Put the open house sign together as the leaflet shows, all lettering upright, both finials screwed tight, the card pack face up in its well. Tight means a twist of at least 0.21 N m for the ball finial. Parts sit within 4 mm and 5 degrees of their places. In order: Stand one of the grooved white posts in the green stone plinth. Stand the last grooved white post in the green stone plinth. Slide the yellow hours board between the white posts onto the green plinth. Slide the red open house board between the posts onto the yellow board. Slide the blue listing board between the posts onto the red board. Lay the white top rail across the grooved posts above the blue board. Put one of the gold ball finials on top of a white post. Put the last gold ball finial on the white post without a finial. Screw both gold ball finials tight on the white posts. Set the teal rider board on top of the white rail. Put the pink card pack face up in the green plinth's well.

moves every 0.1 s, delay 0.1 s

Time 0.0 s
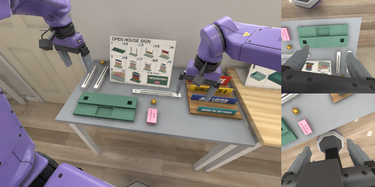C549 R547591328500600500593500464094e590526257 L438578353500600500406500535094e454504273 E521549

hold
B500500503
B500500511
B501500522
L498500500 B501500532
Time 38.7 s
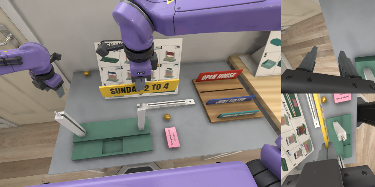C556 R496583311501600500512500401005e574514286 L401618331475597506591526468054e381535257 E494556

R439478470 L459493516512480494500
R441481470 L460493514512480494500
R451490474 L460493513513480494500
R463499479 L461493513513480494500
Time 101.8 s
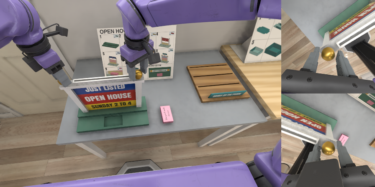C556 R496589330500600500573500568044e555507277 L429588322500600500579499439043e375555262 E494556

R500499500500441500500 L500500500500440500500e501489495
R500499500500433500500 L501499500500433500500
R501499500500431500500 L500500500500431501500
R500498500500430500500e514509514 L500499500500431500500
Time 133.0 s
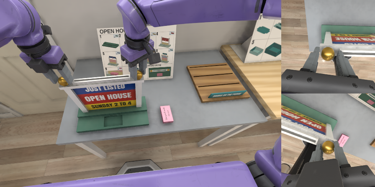C556 R496589330500600500575500566031e559509280 L429589322500600500600500497043e375552261 E494556

L500500500500500500460
L500500500500500500460
L500500500500500500464
hold
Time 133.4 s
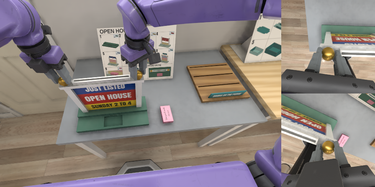C556 R496589330500600500575500566031e559509280 L429589322500600500600500497032e375552261 E494556

L500500500500503500500
L500500500500518500500
L500500500500535500500
L500500500500548500500
L500500500500553500500e499513505
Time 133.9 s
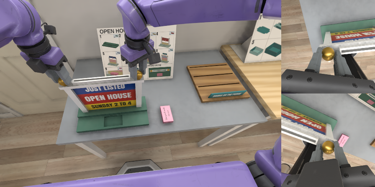C556 R496589330500600500575500566031e559509280 L429589322500600500597500474032e375552261 E494556

L500500500500555500500
L500500499500556500500
L500500500500556500500
L500500500500554500500
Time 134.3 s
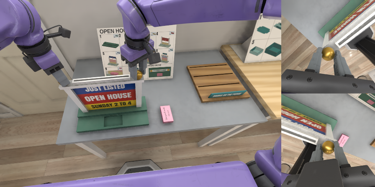C556 R496589330500600500575500566031e559509280 L429589322500600500564500424032e375556263 E494556

L500500500500548500500
L500500500500539500500e500510504
L500501500500527500500
L500501500500517500500
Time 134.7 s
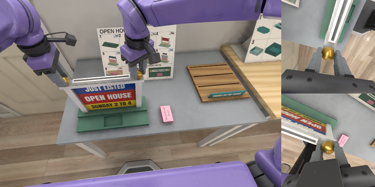C556 R496589330500600500575500566031e559509280 L429589322500600500518500402032e375559264 E494556

hold
L500500500500505500500
hold
hold
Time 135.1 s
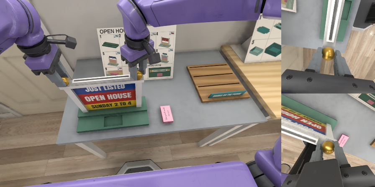C556 R496589330500600500575500566031e559509280 L429589322500600500509500400031e375561264 E494556

hold
R500500500500500500514 L500500500500501500515
R500500500500500500513 L500500500500501500513
hold
hold
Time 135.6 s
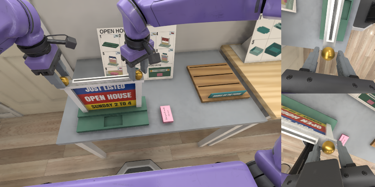C556 R496589330500600500575500566044e559509280 L429589322500600500508500400044e375561264 E494556

R500495500 L501496500
R500486500 L501488500
R503478502 L498480500
R509473506 L493475500500497500500
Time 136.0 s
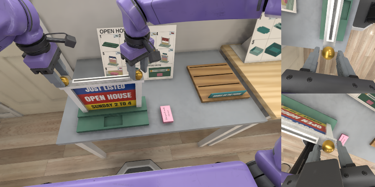C556 R496587330500600500575500566044e559509279 L429587322500600500507500400044e375560264 E494556

R521476514500500500488 L482477500500493500540
R536486524500499500500 L468483502500487500540
R548499530500497500500 L457491503500482500540
R556511530500493499500 L450497504500479500511
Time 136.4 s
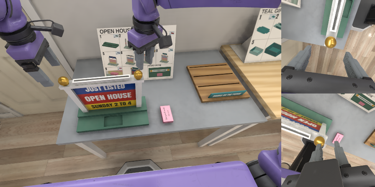C556 R504580336499600500575500567032e563508279 L422580323500600500517500401093e375556262 E494556

R560520525500488499500 L447499503500477500500
R562526520500484499500e535509504 L444499503500477500500
R562530516500482500500 L442496502500477500500
R561532512500481500500 L440493502500477501500
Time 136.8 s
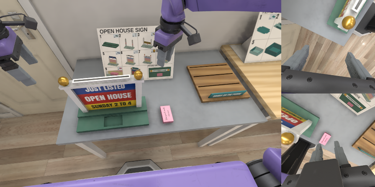C556 R524586344500600500565500576032e574511281 L405579324501600500541500409094e371557255 E494556

R561533510500480499500 L438489502500477501500
R561533509500480499500 L437487502500477501500
R562533508500480499500 L435487500500477500500e498499494
R562533506500481500500 L435489498500477500500e499498495
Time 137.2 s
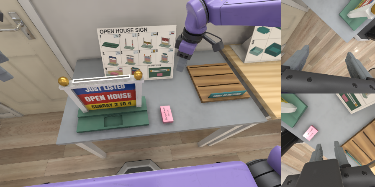C556 R544597348500600500546500589032e587516281 L384576324500600500564500423094e369557250 E494556

R563531504500482500500 L437492497500478501500e500495496
R564530502500482499500 L441494496500480501500e500496498
R564528501500483499500 L451495496500484501500
R565528500501484499500 L464497497500488501500
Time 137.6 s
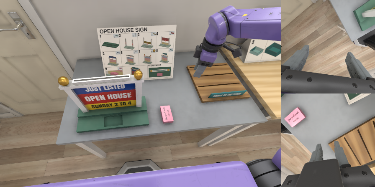C556 R565607350499600500526501597032e599522280 L364573323501600500581499441094e369556248 E494556

R565527499501486499500 L478498499500492501500
R566526498500487499500 L490499500
R566525497500487500500e522518488
R566524497500487500500
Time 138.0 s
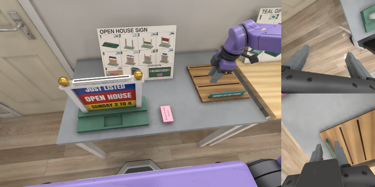C556 R586617349500600500509500600032e609529276 L356573322501600500586499449094e369555249 E494556

R565525496500488499500
R564526496500488499500
R558526497500490499500
R548525497500492499500
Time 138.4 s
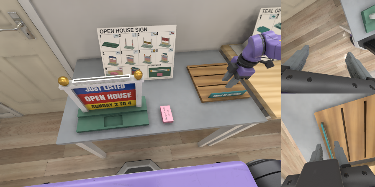C556 R608625348499600500495500600032e616535273 L356572323500600500586500449094e370555249 E494556

R533523498500494499500
R517521499
R507515500
R502509500
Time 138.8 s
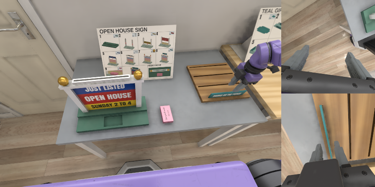C556 R618633348500600499488501599032e619541272 L356572323500600500586500449094e369555249 E494556

hold
hold
hold
R499506500
R499513500
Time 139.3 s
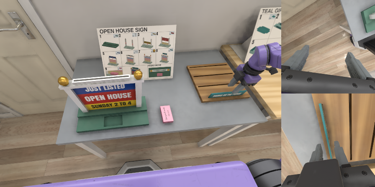C556 R619634348500600500488500599032e619542273 L356572323500600500586500449094e369555249 E494556

R500521499
R500526499
R500524499
R500519500501500501500
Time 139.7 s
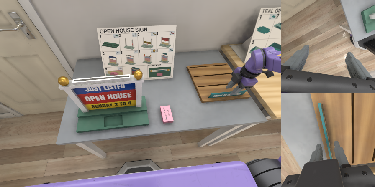C556 R618640348500600499488501599032e620544274 L356572323500600500586500449094e369555249 E494556

R500513500
R500509500
R500506500
hold
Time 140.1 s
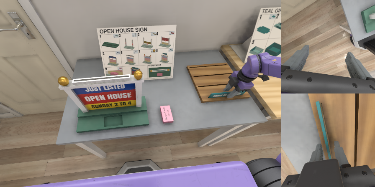C556 R618645348500600500488500599032e620547276 L356572323500600500586500449094e369555249 E494556

hold
R500500500500500500468
hold
hold
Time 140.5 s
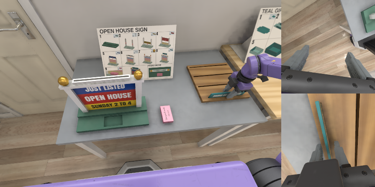C556 R618646348500600500488500599031e620547276 L356572323500600500586500449094e369555249 E494556

hold
R500499500
R500493500
R500486500
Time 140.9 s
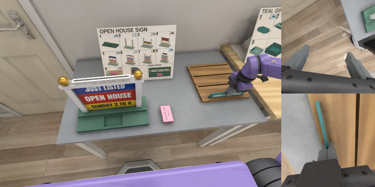C556 R618646348500600500488500599005e620547276 L356572323500600500586500449094e369555249 E494556

R500475500
R500469499
R500470499
R500477500
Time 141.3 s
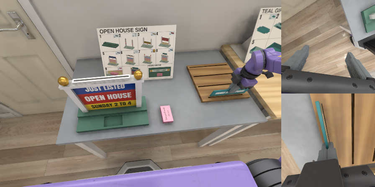C556 R618638348500600500488499599005e620545273 L356572323500600500586500449094e369555249 E494556

R500487500
hold
R500498500
hold
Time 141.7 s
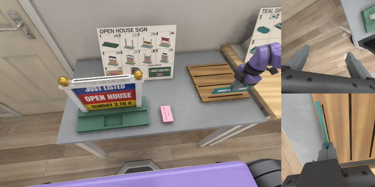C556 R618634348500600500488500599005e620542272 L356572323500600500586500449094e369555249 E494556

hold
R492496500e496493501
R482491500e494489501
R466483501
R452476500
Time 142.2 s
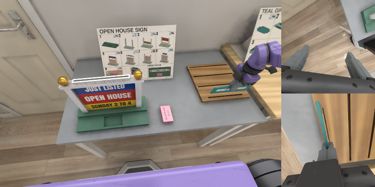C556 R615632348500600500488500599005e619541272 L356572323500600500586500449094e369555249 E494556

R442471500
R438469500
R436468500
R436468501
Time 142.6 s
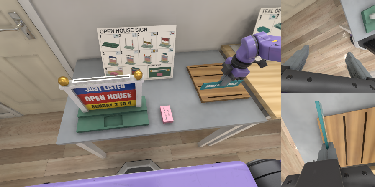C556 R597623348500600500488500599005e615534273 L356573323500600500586500449094e369555249 E494556

R436469500
R436469500
R436469500
R436468500
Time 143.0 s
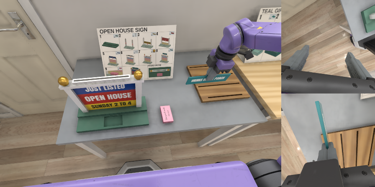C556 R575612348500600500488500599005e608527276 L356573323500600500586500449094e369555249 E494556

R436468499
R437468498e467481510
R437468498
R437467498
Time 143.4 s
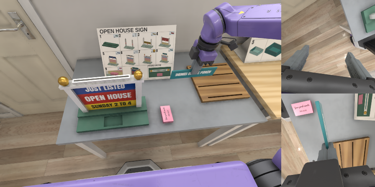C556 R554602347500600500488500599005e598521279 L356572323500600500586500449094e369555249 E494556

R436467497
R436467496
R437468495
R437467494
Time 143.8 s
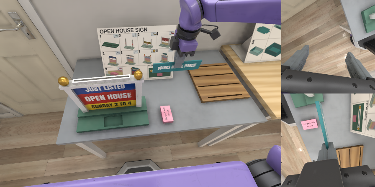C556 R533591346500600500488500599005e586516282 L356573323500600500586500449094e369555249 E494556

R437467493500500500500
R437468492
R437469491
R436471489
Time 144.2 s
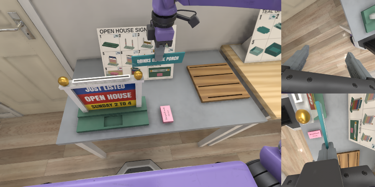C556 R513580344501600500488500599005e572513284 L356573323500600500586500449094e369555249 E494556

R436474487
R435477484e452500499
R435483480e452502497
R435490477e453504496
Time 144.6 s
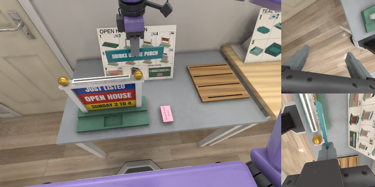C556 R491571340501600500488500599005e557512285 L356573323500600500586500449094e369555249 E494556

R436499472
R440507471
R451515473
R463520479
